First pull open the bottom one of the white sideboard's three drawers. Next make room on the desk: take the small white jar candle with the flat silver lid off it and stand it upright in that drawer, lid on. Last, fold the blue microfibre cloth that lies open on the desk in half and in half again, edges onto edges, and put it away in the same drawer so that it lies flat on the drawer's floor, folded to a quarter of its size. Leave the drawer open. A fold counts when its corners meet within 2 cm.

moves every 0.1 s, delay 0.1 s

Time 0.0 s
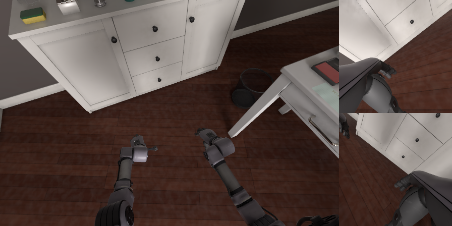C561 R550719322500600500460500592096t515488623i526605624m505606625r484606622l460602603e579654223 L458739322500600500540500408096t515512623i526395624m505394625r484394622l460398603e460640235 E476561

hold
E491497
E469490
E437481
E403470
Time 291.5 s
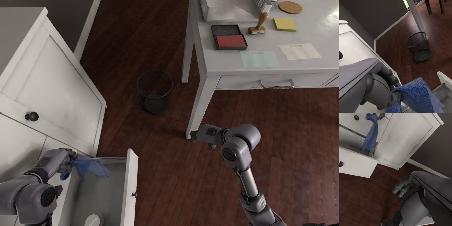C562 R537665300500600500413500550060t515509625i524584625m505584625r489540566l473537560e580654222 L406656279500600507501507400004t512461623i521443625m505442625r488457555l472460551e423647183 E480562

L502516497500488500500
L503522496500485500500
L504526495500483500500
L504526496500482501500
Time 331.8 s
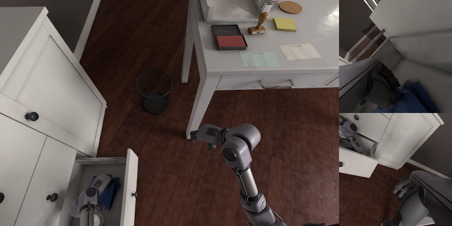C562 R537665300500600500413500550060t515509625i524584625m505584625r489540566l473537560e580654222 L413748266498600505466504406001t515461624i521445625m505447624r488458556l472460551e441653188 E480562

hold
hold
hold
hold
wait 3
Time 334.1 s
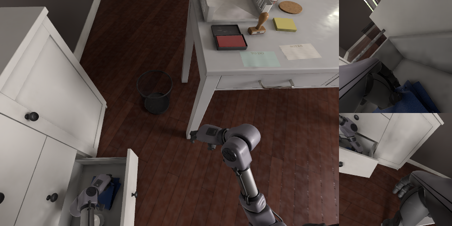C562 R537665300500600500413500550060t515509625i524584625m505584625r489540566l473537560e580654222 L413748266498600504466503406001t515462624i521445625m505447624r488458557l472461552e441653188 E480562

L502501504499500500500t500504501i500497500m500495501r500501505l500501504
L501501504499500501500t500506500i500495500m500495500r500501504
L500501503t500501500i500499500m500499500r500501502
L501500503t500503500i500497500m500497500
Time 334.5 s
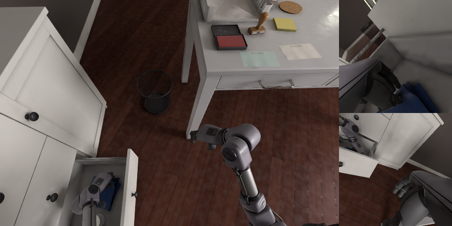C562 R537665300500600500413500550060t515509625i524584625m505584625r489540566l473537560e580654222 L414748267497600502466501406013t515467625i522439625m505439625r489459565l473462559e442654190 E480562

L501500503t500501500i500499500m500499500
L501500503t500504500i500496500m500496500
L501500503t500501500i500499500m500499500
L501500503t500503500i500497500m500497500
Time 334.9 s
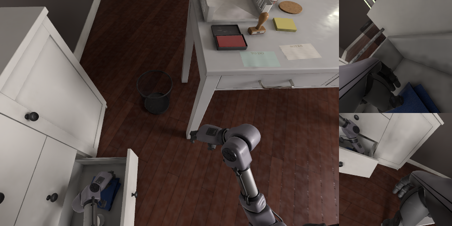C562 R537665300500600500413500550060t515509625i524584625m505584625r489540566l473537560e580654222 L414748269497600501466500406019t515470625i522436626m505436625r489460566l473463559e442654192 E480562

L501500503t500501500i500499500m500499500
L501500503t500504500i500496500m500496500
L501500503t500507500i501493500m500493500
L501500502t500508500i501492500m500492500
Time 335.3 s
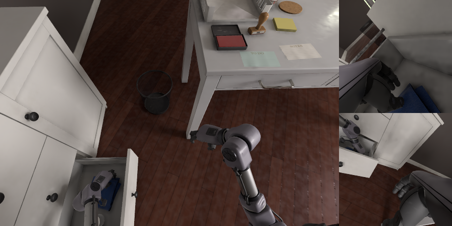C562 R537665300500600500413500550060t515509625i524584625m505584625r489540566l473537560e580654222 L414748270497600501466500406023t515472625i522434626m505434625r489460566l473463559e443654193 E480562

L501500501
hold
L500500500
hold
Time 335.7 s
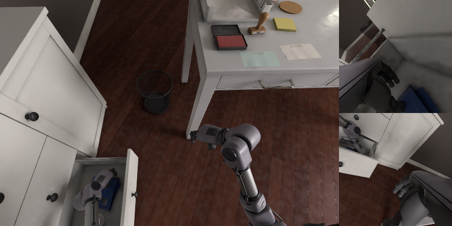C562 R537665300500600500413500550060t515509625i524584625m505584625r489540566l473537560e580654222 L415748271497600501466500406040t515480625i523426626m505425625r489460566l473463559e443654193 E480562

hold
L500501500498498500500t500501500
L500502500497496501500
L501504501494494501500i500499500m500499500
L502505501492493502500
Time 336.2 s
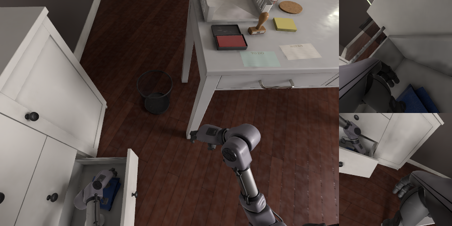C562 R537665300500600500413500550060t515509625i524584625m505584625r489540566l473537560e580654222 L415749270496600498469497405041t514481625i523425626m505425625r489460566l473463559e444654194 E480562

L502505502491492502500t501501500i500499500m500499500
L502506501490491503500i500499500m500499500
L501507501491491503500
L501508500492493502500t500501500
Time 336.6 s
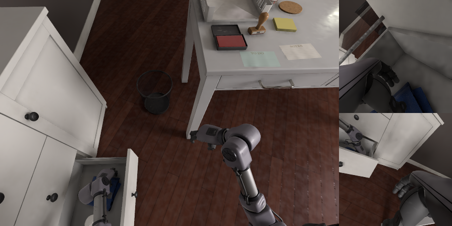C562 R537665300500600500413500550060t515509625i524584625m505584625r489540566l473537560e580654222 L415751270494599484481483403043t515482625i523424626m505424625r489460566l473463559e447654199 E480562

L501508500495495501500
L501508500497498501500t500499500i500501500m500501500
L500507500t500499500
L500506499499500501500t500498500i500502500m500502500
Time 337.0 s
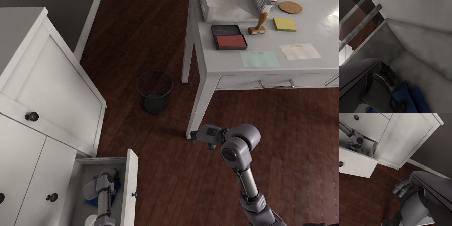C562 R537665300500600500413500550060t515509625i524584625m505584625r489540566l473537560e580654222 L416754270494597477487477404043t515482625i523424626m505424625r489460566l473463559e449653204 E480562

Lt500496500i500502500
L500502499499499500500t500492499i500504499m500504499r500500498l500500499
L500501499498500500500t500498500i500502500m500503500r500501500l500499500
L500500499498500500500t500494499i500504500m500503500r500500499
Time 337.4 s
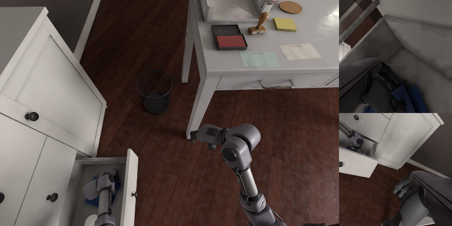C562 R537665300500600500413500550060t515509625i524584625m505584625r489540566l473537560e580654222 L416756269494597476488475404035t515477624i523428625m505427625r489460565l473463559e448653206 E480562

L500500499498500500500t501489498i500506499m500505499r500499498l500500498
L500500498498500500500t501483496i499509498m500508498r500500497
L500500498t501485496i499508498m500508498r500500497l500500497
L500500498t501489497i500506499m500506498r500500497l500500498
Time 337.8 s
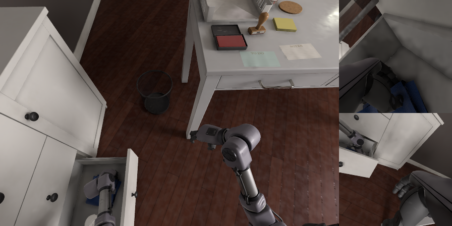C562 R537665300500600500413500550060t515509625i524584625m505584625r489540566l473537560e580654222 L415756269493596473488473405016t516466622i522435624m505434624r489460563l473462557e448653207 E480562

L500500498i500504500m500504499r500500497l500500498
L500499498502500500500i500503500m500503500r500500497l500500498
L500499498503500500500t500495499i500504500m500503500r500499497l500500498
L500499497504500500500t500494499m500504500r500499497l500499498
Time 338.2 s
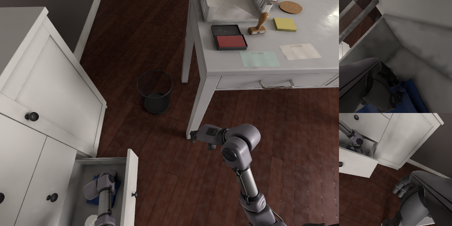C562 R537665300500600500413500550060t515509625i524584625m505584625r489540566l473537560e580654222 L415755268493597475488474404008t516462621i522439624m505438623r489460559l473462555e449653205 E480562

L499499496505500500500i500504499l500499498
L499499496506500499500t501493498i500505499m500504499r500499498l500499498
L499499496507500499500
L500499496507501499500t501494499r500499499l500499499
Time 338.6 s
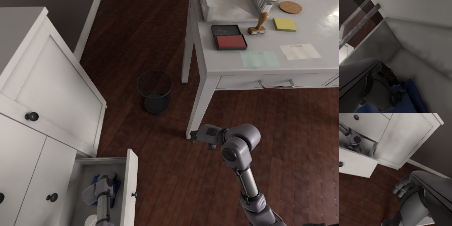C562 R537665300500600500413500550060t515509625i524584625m505584625r489540566l473537560e580654222 L415755267494598482488481403006t516461622i522439624m505440624r488458556l473461552e449654200 E480562

L500499497508501499500
L500499497507500499500t500495499r500499500l500499499
L499499498506500499500t500497499m500503499
L500499498504500499500t500499500i500504499m500502500
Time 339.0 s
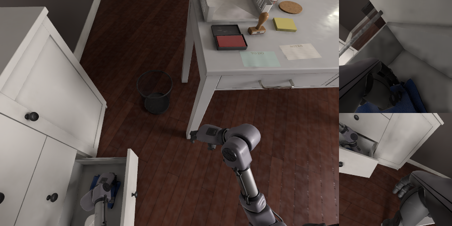C562 R537665300500600500413500550060t515509625i524584625m505584625r489540566l473537560e580654222 L415754266495600492487491401006t516460622i522439625m505440624r488457556l472460551e448654195 E480562

Lt500501500i500503499m500501500l500500501
L500500500t500502501i500502500m500501500r500501502
Lt500502501r500501503l500501503
Lt500502501i500501500r500502504l500501503
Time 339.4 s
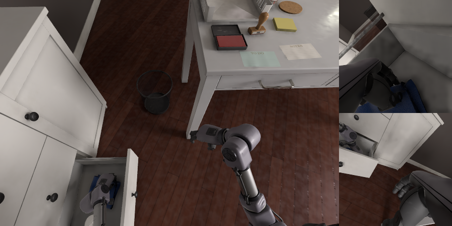C562 R537665300500600500413500550060t515509625i524584625m505584625r489540566l473537560e580654222 L415754266496600495487494401008t516463623i522439625m505440625r488458557l472460552e447654193 E480562

Lr500501504l500501503
Lt500502500r500501503l500501503
L500500499501500500500m500500501r500501503
L500500499503500500500l500501502
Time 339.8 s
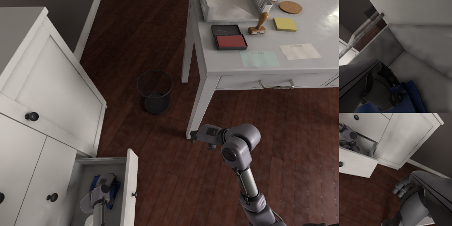C562 R537665300500600500413500550060t515509625i524584625m505584625r489540566l473537560e580654222 L415754266496600495487494401010t516465624i522440625m505440625r489459562l473462556e447654193 E480562

L500500499506500499500r500500502
L500499498508500499500l500500501
L499499498510500499500r500500501l500500501
L500499498511501498500r500500501
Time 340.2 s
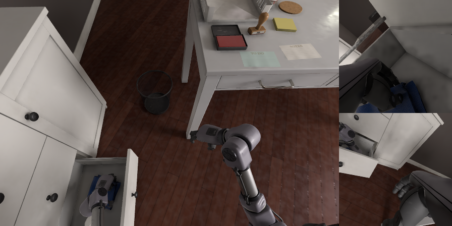C562 R537665300500600500413500550060t515509625i524584625m505584625r489540566l473537560e580654222 L415754266497600503487503401011t516466624i522440625m505440626r489459564l473462557e447654190 E480562

L500499498511501498500l500500501
L499499498511501498500
L499499498511500498500
L499499498510500498500
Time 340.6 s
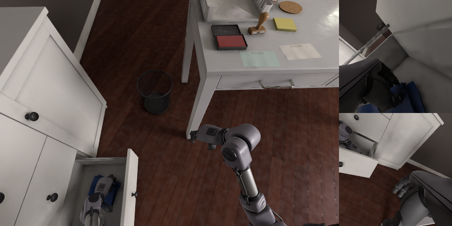C562 R537665300500600500413500550060t515509625i524584625m505584625r489540566l473537560e580653222 L415753266499598519486519403011t516466624i522440625m505440626r489459565l473462558e443654186 E480562

L500499498508500499500
L500499499506500499500
hold
hold
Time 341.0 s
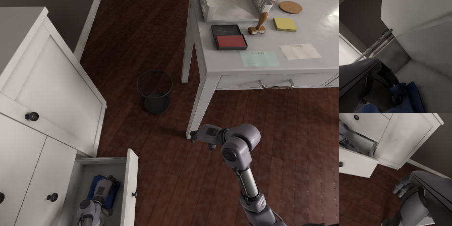C562 R537665300500600500413500550060t515509625i524584625m505584625r489540566l473537560e580654222 L415753266500596529487529405011t516466624i522440625m505440626r489459565l473462558e438653184 E480562

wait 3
Lt500497500i500501500m500501499
Lt500492498i500504499m500504498r500500499l500500499
Lt501486496i499507498m500506497r500500497l500500498
Lt501486495i499508498m500507497
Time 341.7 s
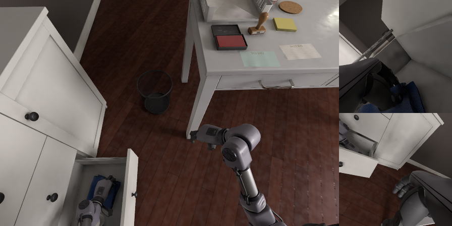C562 R537665300500600500413500550060t515509625i524584625m505584625r489540566l473537560e580654222 L415753266501596529487529405008t516464624i522441625m505441625r489459564l473462558e438653185 E480562

L500500500r500500497l500500498
L500499499t501487495r500500497l500500498
Lt501486495m500505498l500500498
L500500498i499507497r500499497l500500498
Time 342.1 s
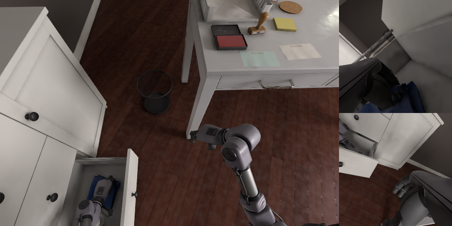C562 R537665300500600500413500550060t515509625i524584625m505584625r489540566l473537560e580654222 L415753266501596529487529405004t515462623i521442625m505443624r489459560l473462556e438653184 E480562

Lm500506498l500499498
L500500499r500499498l500499498
L500500499r500499498l500499498
L500500499l500499498
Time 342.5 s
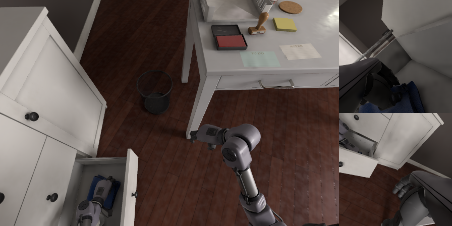C562 R537665300500600500413500550060t515509625i524584625m505584625r489540566l473537560e580654222 L415753265501596529487529405004t515462623i521442625m505443624r488458557l473461553e438653184 E480562

L500500499r500499499
L500498499500501500500l500499499
L500495499499501500500
L501492499497502501500
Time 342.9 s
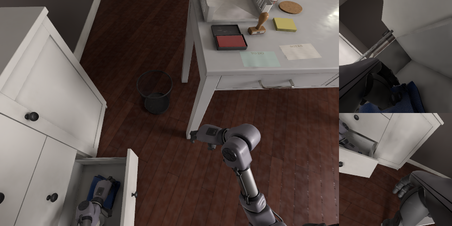C562 R537665300500600500413500550060t515509625i524584625m505584625r489540566l473537560e580654222 L415752265501596529486529405004t515462623i521442625m505443624r488457556l472460551e438653183 E480562

L502488499496502501500
L502487498496502501500
L501487498496502501500
L500490498496502501500
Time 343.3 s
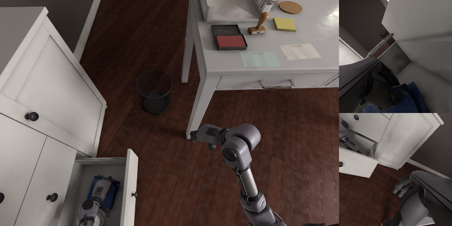C562 R537665300500600500413500550060t515509625i524584625m505584625r489540566l473537560e580654222 L415747264501597524483524404004t515462623i521442625m505444624r488457556l472460551e441653179 E480562

L499493499
hold
hold
hold
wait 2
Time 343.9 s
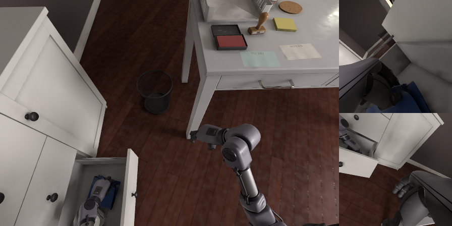C562 R537665300500600500413500550060t515509625i524584625m505584625r489540566l473537560e580654222 L415745263500598521481521404004t516462623i521442625m505444624r488457556l472460551e442653176 E480562

L501500500
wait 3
L500502502
L500503503501499499500
L499505505502498499500
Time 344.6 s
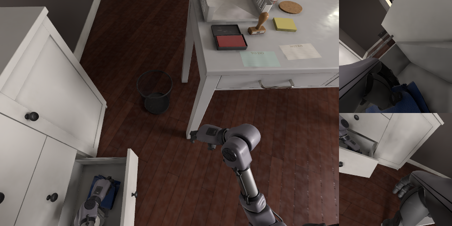C562 R537665300500600500413500550060t515509625i524584625m505584625r489540566l473537560e580654222 L416746264500598521482521404004t516462623i521442625m505444624r488457556l472460551e442653177 E480562

L498508506502497500500
L499509506501497500500
L500509505501498500500
L500509503501499500500
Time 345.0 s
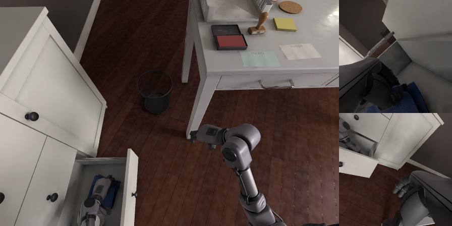C562 R537665300500600500413500550060t515509625i524584625m505584625r489540566l473537560e580654222 L415749266500597524485523404004t515462623i521442625m505444624r488457556l472460551e442653180 E480562

L499509501
L499507500
L499504500
L500502500t501490497i500505499m500503499r500501502l500501502
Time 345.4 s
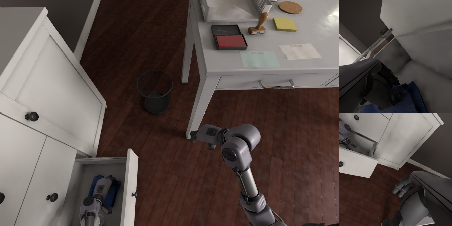C562 R537665300500600500413500550060t515509625i524584625m505584625r489540566l473537560e580654222 L415752267500597525486524404004t515462623i521442625m505444624r488457556l472460551e440653184 E480562

L501501501t500499500i500501500m500499500r500501505l500501504
L501500502t500505501i500497501m500495501r500504507l501503506
L500500502m500497501r500502508l501502506
L500500502t500508501i501494500m500494501
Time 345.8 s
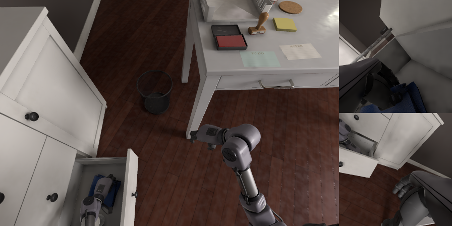C562 R537665300500600500413500550060t515509625i524584625m505584625r489540566l473537560e580654222 L415752267500597524486524404009t515464624i522440626m505440625r489460562l473462556e440653185 E480562

L500500502m500496500l500500503
Lt500504500i500497500
L500499501
hold
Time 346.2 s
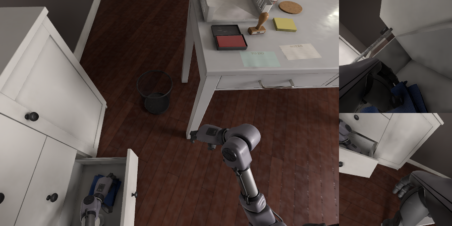C562 R537665300500600500413500550060t515509625i524584625m505584625r489540566l473537560e580654222 L415752268500597524486524404019t515470624i522435625m505436625r489460566l473463560e440653186 E480562

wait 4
Lt500499500i500501500
Lt500493499i500505499m500503499r500500499l500500499
Lt501487497i499508498m500506498r500500497l500500497
Lt501484495i499509497m500508497
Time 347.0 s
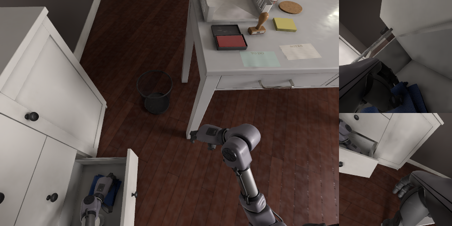C562 R537665300500600500413500550060t515509625i524584625m505584625r489540566l473537560e580654222 L415752268500597524486524404017t515469624i522437625m505436625r489460566l473463560e440653186 E480562

L500500499t501487496i499507498m500507498r500500497l500500497
Lr500500497l500500498
L500500499m500504499l500500498
L500500498t501490496i499507498r500500497l500500498
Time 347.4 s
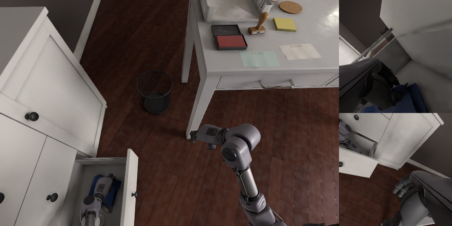C562 R537665300500600500413500550060t515509625i524584625m505584625r489540566l473537560e580654222 L415752268500597524486524404003t516460623i521442624m505443623r489460561l473463556e440653185 E480562

Lt501489496m500505498l500500498
L500499498r500499497l500499498
Ll500499498
L500499499i499507498r500499498
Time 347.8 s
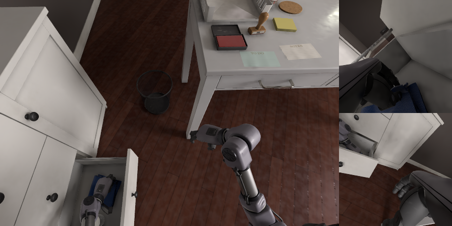C562 R537665300500600500413500550060t515509625i524584625m505584625r489540566l473537560e580654222 L415752267500597524486524404002t516461623i521442625m505444623r488459558l473462553e440653185 E480562

Lr500499499l500499499
Lt501488496r500499499l500499499
Lr500499499
L500499499i499508498m500505499r500499499l500499499
hold
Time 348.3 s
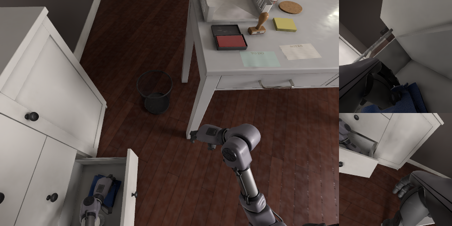C562 R537665300500600500413500550060t515509625i524584625m505584625r489540566l473537560e580654222 L415752267500597524486524404002t516460623i521442625m505444623r488458556l472461551e441653184 E480562

L500498499t501487495i499508497
L500495498t501486495i499508497m500506498
L501490497499501500500
L501488496498502500500
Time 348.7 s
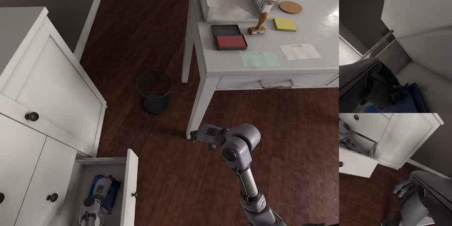C562 R537665300500600500413500550060t515509625i524584625m505584625r489540566l473537560e580654222 L415750266500597524486524404002t516461623i521443625m505445624r488457556l472460551e441653183 E480562

L501488496498502500500i499509497
L500489497498501501500
L500492497499501501500
L501495499t501485495
